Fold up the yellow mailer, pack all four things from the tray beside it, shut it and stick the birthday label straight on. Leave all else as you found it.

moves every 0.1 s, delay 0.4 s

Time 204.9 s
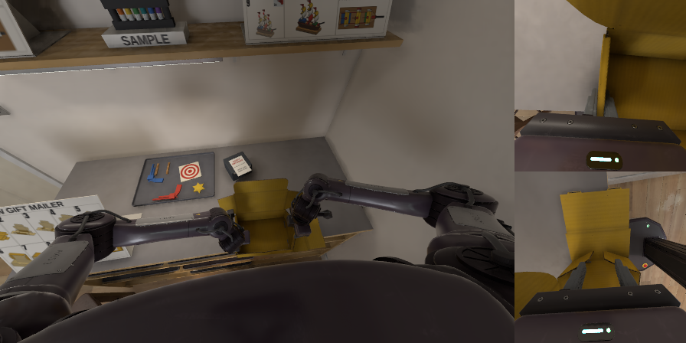C555 R538682304501600500511500401054e606589285 L478696298497597525600501510009e408600273 E491554

L500504499500499501511
hold
L500503499500500502500
hold
hold
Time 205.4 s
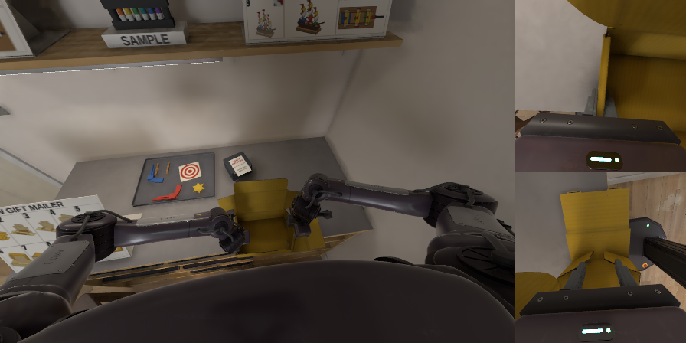C555 R538682304500600500511500401054e606589285 L478696298496597526599501510009e408600273 E491554

hold
L499500499
hold
L499499499
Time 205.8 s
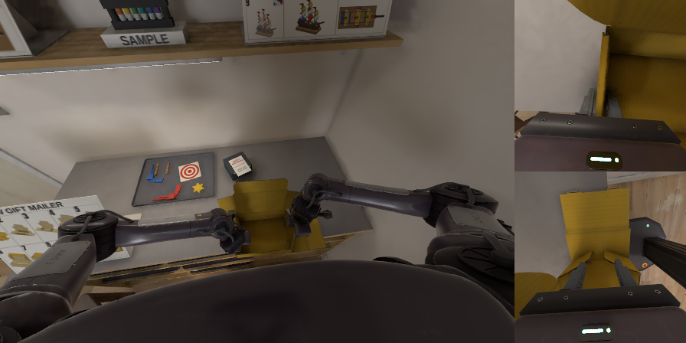C555 R538682303500600500511500401054e606589285 L478697297496597526599502510020e408600272 E491554

hold
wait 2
L499499499
hold
hold
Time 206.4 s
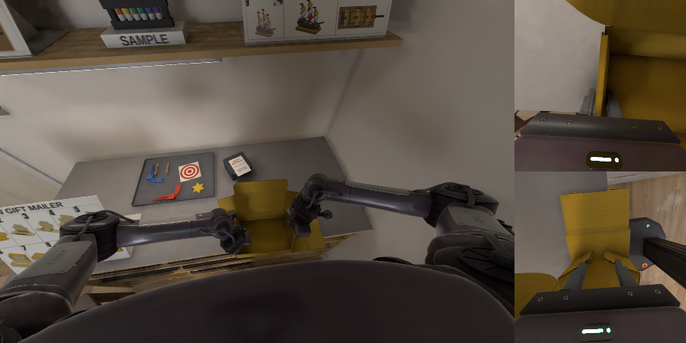C555 R538682303500600500511500401054e606589285 L478697297495597525599502510020e409601272 E491554

hold
L499496499500500502504
L498493499499500504500
L498492498499500505500
L499492498500500505500
L499491498500500505500
L499492498499500505500
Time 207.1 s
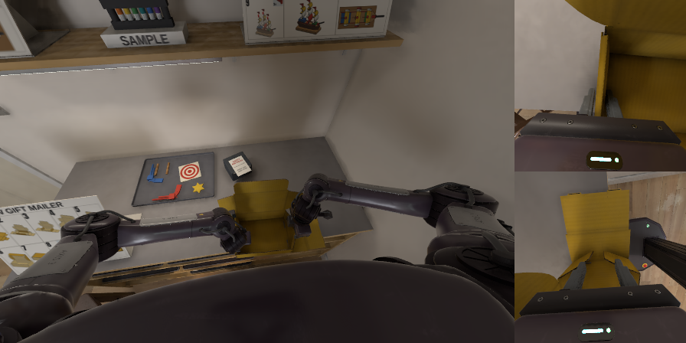C555 R538682303500600500511500401054e606589285 L478695297493597525599504510020e409601272 E491554

L499495499
L499498499
L499500499500500501497
L499500499500500501509
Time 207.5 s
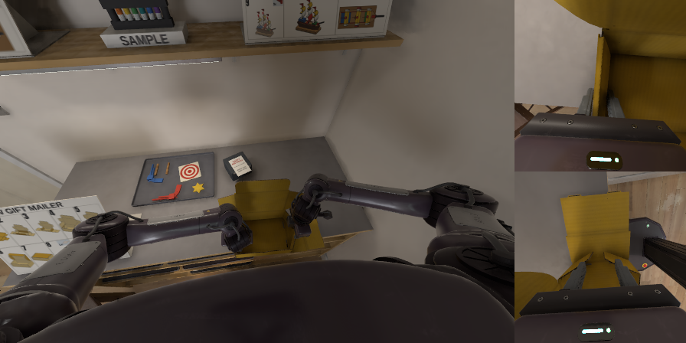C555 R538682303500600500511500401054e605589285 L477691297485596524599513510024e414604273 E491554

hold
hold
hold
L499499499501500500514
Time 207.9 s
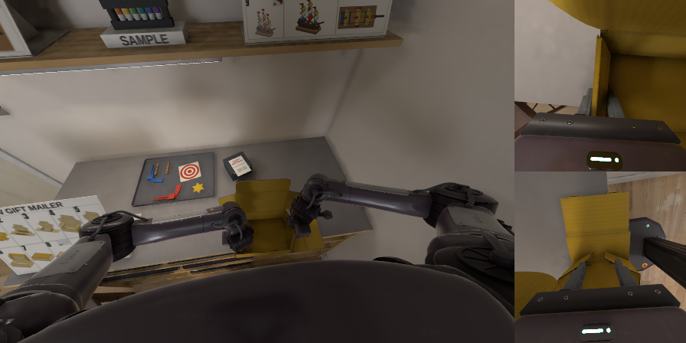C555 R538682303500600500511500401054e606589285 L477691297484596524599514510025e415604273 E491554

hold
L499500499500500500492
hold
hold
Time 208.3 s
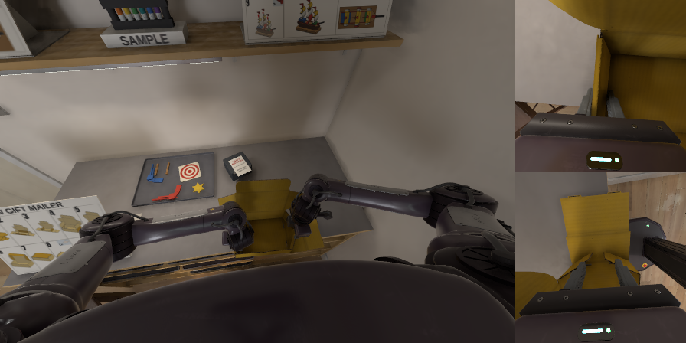C555 R538682303500600500511500401054e606589285 L477691297484596524599514510031e416604273 E491554

hold
L499499499500500500494
hold
L500500499500500500492
hold
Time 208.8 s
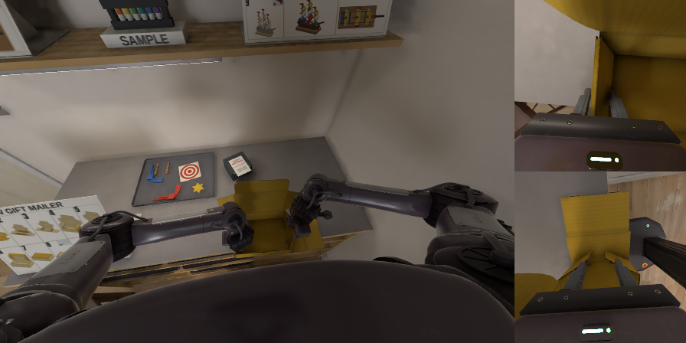C555 R538682303500600500511500401054e605589285 L477691297484596524599514510030e415604273 E491554

L501500499500500500492
hold
L501500499500500501494
hold
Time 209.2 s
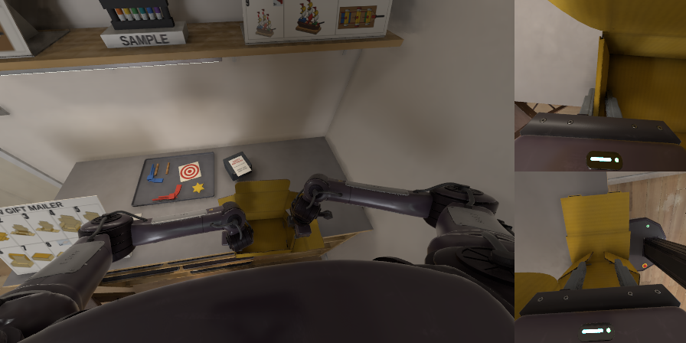C555 R538682303501600500511500401053e606589285 L477691297484596524599514510018e415604273 E491554

hold
hold
L501501499500500502495
hold
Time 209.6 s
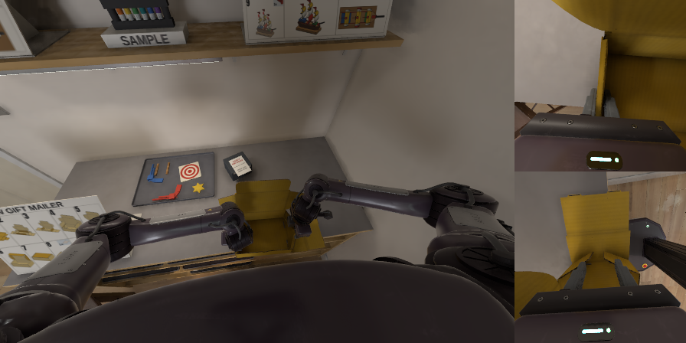C555 R538682303501600500511500401053e606589285 L477691297485596524599512510012e414604273 E491554

L500502499
hold
hold
L499504499
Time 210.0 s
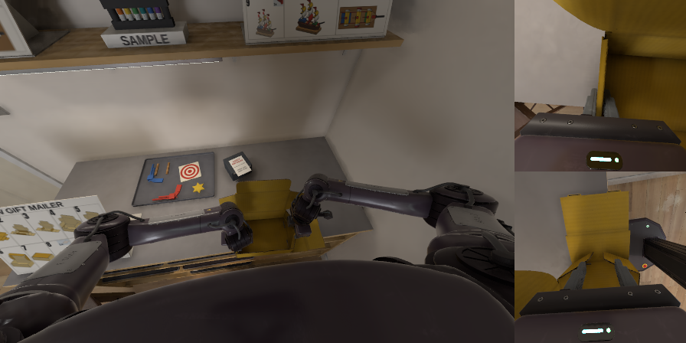C555 R538682303501600500511500401053e606589285 L477691297486596524599511510011e414603273 E491554

L499507499
L498509499
L498509500
L498509500
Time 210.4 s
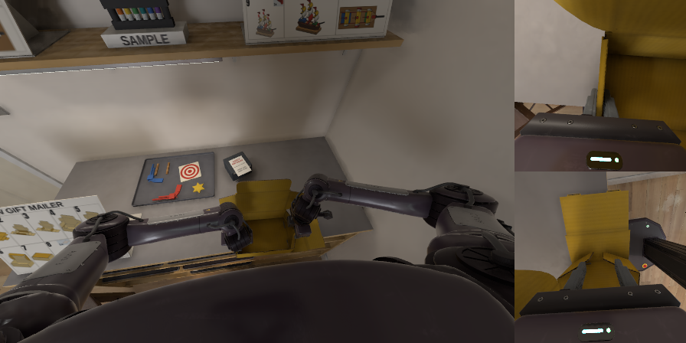C555 R538682303501600500511500401053e606589285 L477691297487596524599511510011e413603273 E491554

L499510500
L499510500
L498512500
L498515500
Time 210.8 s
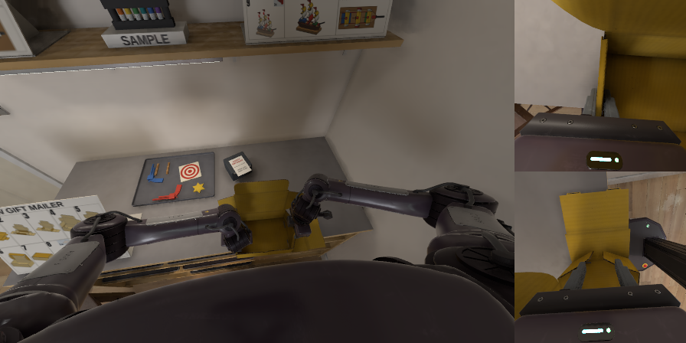C555 R538682303501600500511500401054e606589285 L477694297488596525599509510012e413603273 E491554

L498516500
L499517499
L498517499
hold
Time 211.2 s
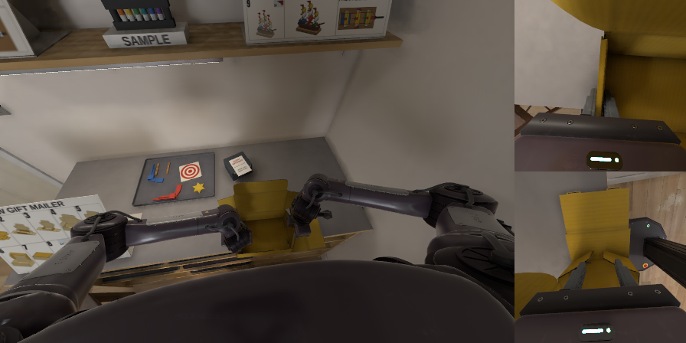C555 R538682304501600500511500401054e606589286 L477695298489596525599509510013e413603274 E491554

hold
hold
L499510499499499504515
L500508499499499502513
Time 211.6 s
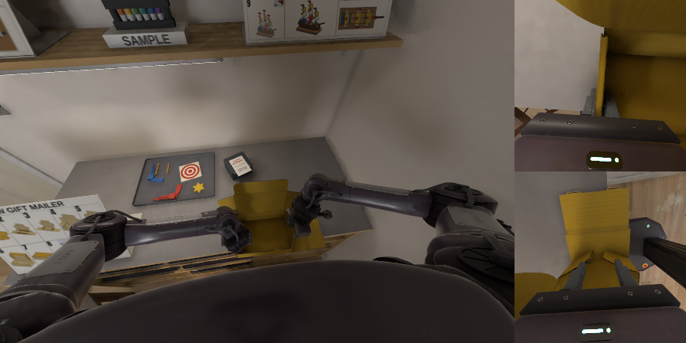C555 R538682304501600500511500401054e606589286 L478696298490596525599508510013e413602274 E491554

L500506498499500502500
L501503498500500501500
L501501498500500500500
L500497500500500499500
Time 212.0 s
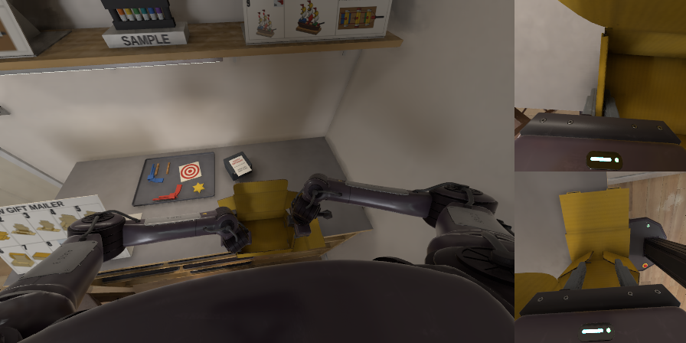C555 R538682304501600500511500401054e606589285 L478696298492596525599506510011e411602273 E491554

L500495499500500498500
L500495499500500497500
hold
hold
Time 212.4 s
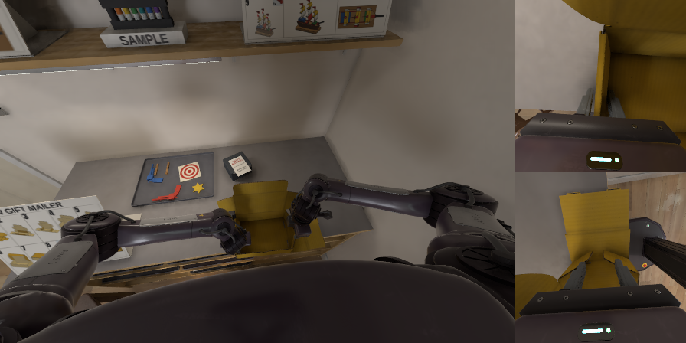C555 R538682303500600500511500401054e605589285 L478696297494597525599503510026e409601272 E491554

hold
hold
hold
hold
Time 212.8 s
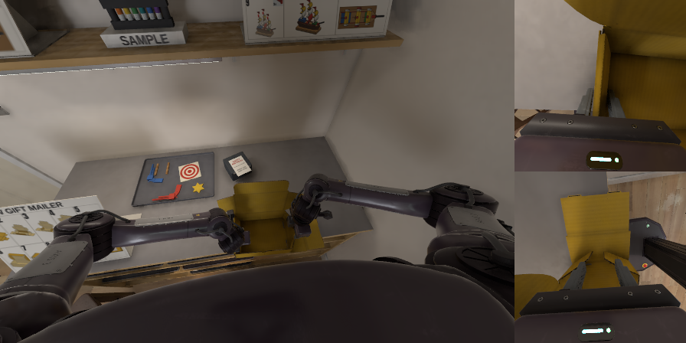C555 R538682303500600500511500401054e606589285 L478695297498597525599500510026e407600272 E491554

L499500498
hold
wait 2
R495489499500501504506
R490480498500501508536 L499500499
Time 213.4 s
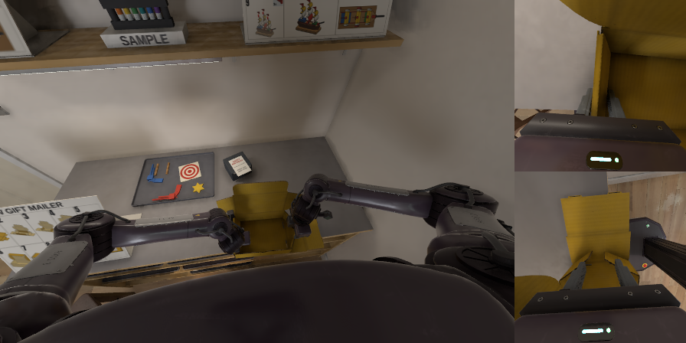C555 R538682303500600500511500401054e606589284 L478695296497597525599500510026e407600272 E491554

R484485498499501510500
R479496497499500512500
R477500498499500512500
R478501498499500512500
R478501497499500513500
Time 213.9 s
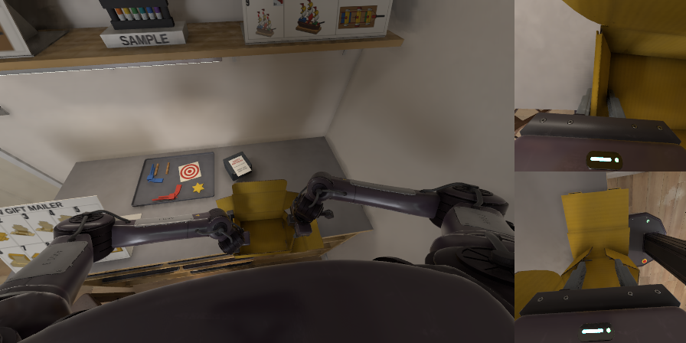C555 R536678303494600500510500401054e608587283 L478695296497597525599500510026e407600272 E491554

R478502497499500512500
R475506497499500512500
R472511497499500512500
R470513496499500512500
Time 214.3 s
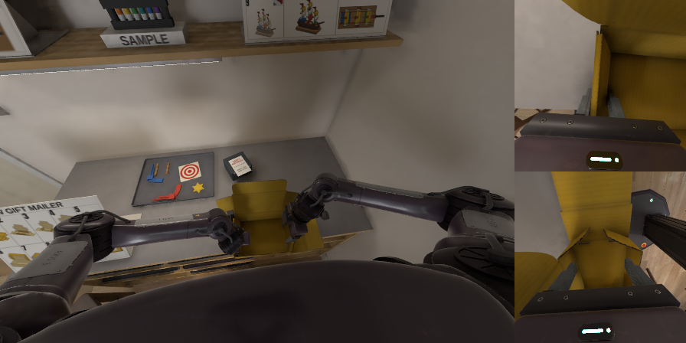C555 R526678302474597497510500401090e610587280 L478695296497597525599500510026e407600272 E491554

R469513496499500511500e489513501
R469513496500500511500e488514502
R472512496500500511500
R483508497
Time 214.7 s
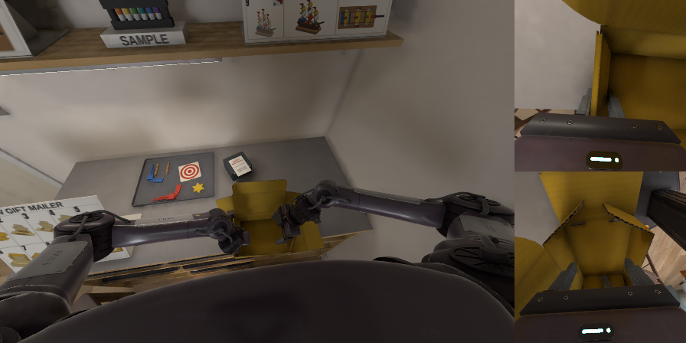C555 R514681301458590495510500401090e608592278 L478695296497597525599500510026e407600272 E491554

R495502498500501502500
hold
hold
L502499499500500500514
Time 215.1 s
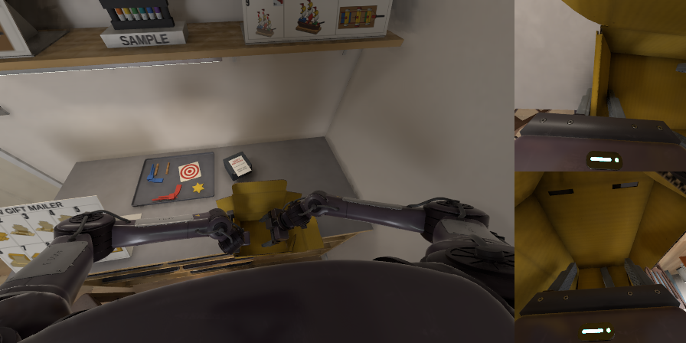C555 R502687300444582494510500401090e604597278 L478695296497597525599500510026e407600272 E491554

L504498500500500500528
L506497500
L508497500501500500537
L508497500
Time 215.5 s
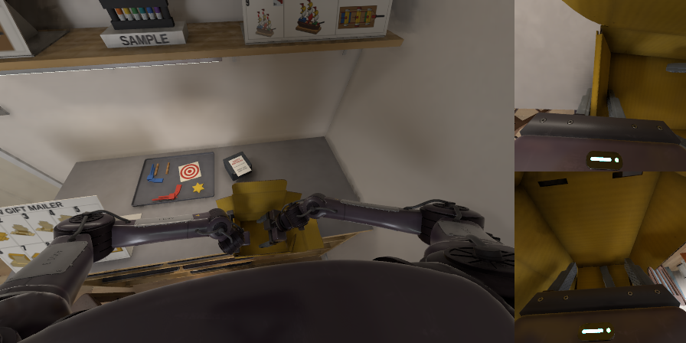C555 R502687300443582495510500400090e604597278 L478695296497597525599500510026e407600272 E491554

L506497500500500500500
L503497500
hold
hold
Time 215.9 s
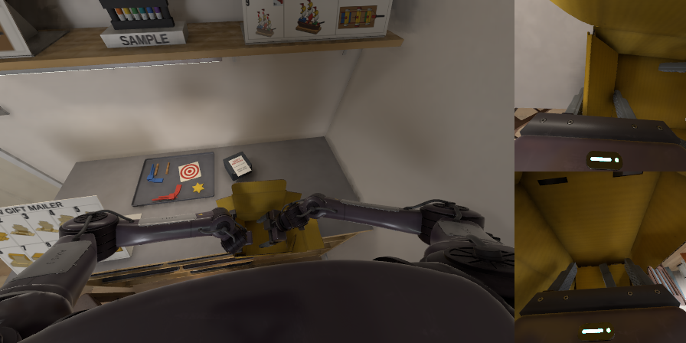C555 R502687300443582495510500400090e604597278 L481694297498597526599500510057e409601272 E491554

hold
hold
hold
hold
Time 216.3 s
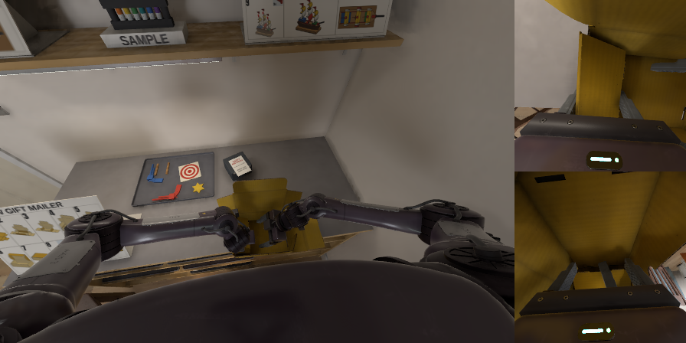C555 R502687300443582495510500400090e604597278 L482693297498597525599500510066e410601273 E491554

L500499499
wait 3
L499487500
L500475500499500500500e499495504
L500470501
L500472501499499500500
L497478500498494500500
L495483498497488499500e505496507
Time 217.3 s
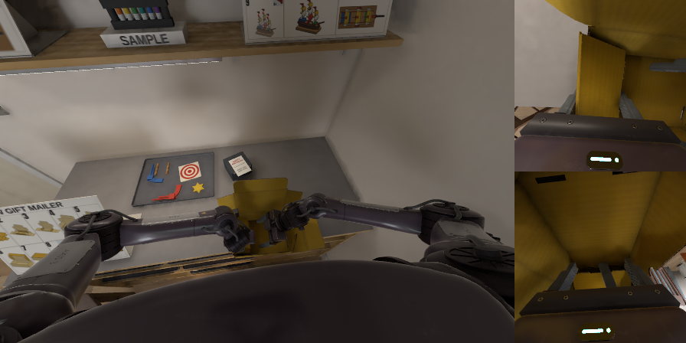C555 R502687300443582495510500400090e604597278 L483690297498597525599500510066e410600273 E491554

L494485498497485499500e505490512
L494485500498484499500e505486515
L494485501498483499500e503480518
L494485502498483499490e502475519
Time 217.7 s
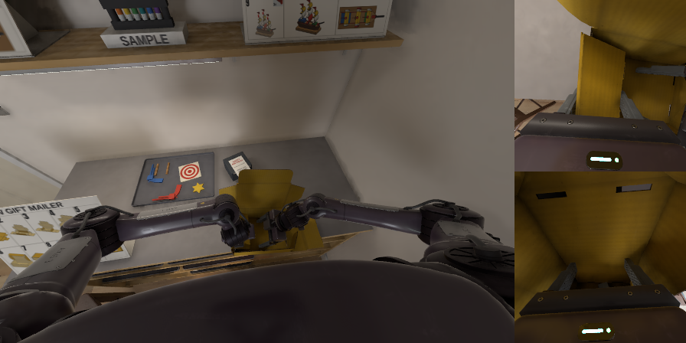C555 R501687300443582495509500400089e604597278 L482679297497597522599500516068e411599275 E491554

L495490503499482498490e500478514
L496496503499480497497e499484509
L497498503500479497500e498487507
L497499505500478497500e498488506
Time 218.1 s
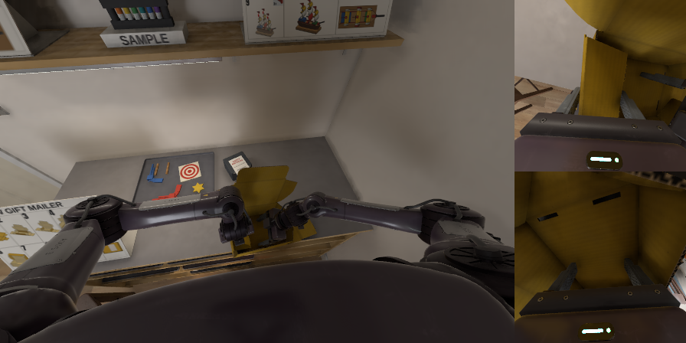C555 R501686301442581495509500400089e604597278 L480674296493598517594500535070e413594281 E491554

L497499506501477496500e497488505
L497499506501476496509e497489505
L498499505500476496504e497489504
L498499507501474496500e497489503
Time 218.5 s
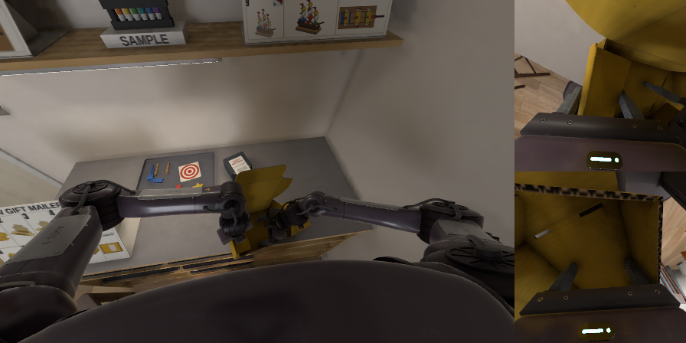C555 R501686301442582494509500400088e604597279 L479673295492599512583500555070e414587285 E491554

L498499509502472496500e496489503
L498498511503470496500e495489503
L498497514504468496500e495489502
L498498517504466496500e493490500
